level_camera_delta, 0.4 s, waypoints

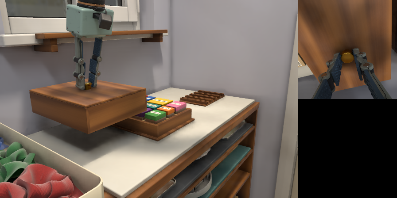R -168 121 637, -19 97 16, -64 0 -77, 27. Camera 1080, -1 27 96, 100 3 0

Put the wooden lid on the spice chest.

R632492597500500499491
